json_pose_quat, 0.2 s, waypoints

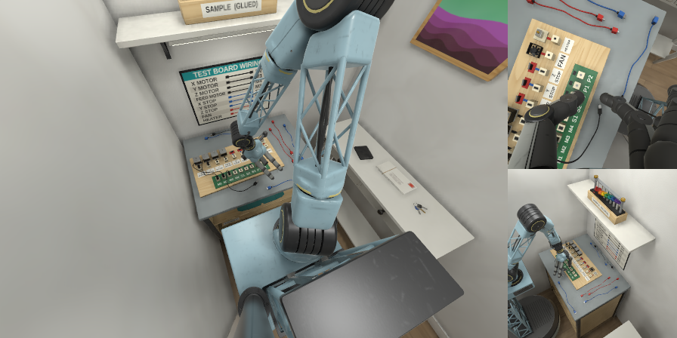R 488 -50 164, 11 -36 -93, -94 -33 1, 27, tips 0 -26 176, 30 125 157, 0 24 178, -30 125 157. Base. Camera 5 178 900, 50 -20 -84, -37 -93 0
{"arm": {"position": [0.488, -0.050, 0.164], "rotation": [0.117, 0.801, -0.566, 0.153], "gripper": 0.027, "thumb": [0.000, -0.026, 0.176], "index": [0.030, 0.125, 0.157], "middle": [0.000, 0.024, 0.178], "ring": [-0.030, 0.125, 0.157]}, "base": [0.000, 0.000, 0.000]}

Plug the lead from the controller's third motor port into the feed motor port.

{"arm": {"position": [0.480, -0.042, 0.167], "rotation": [0.126, 0.770, -0.607, 0.151], "index": [0.030, 0.124, 0.157], "ring": [-0.030, 0.124, 0.158]}}
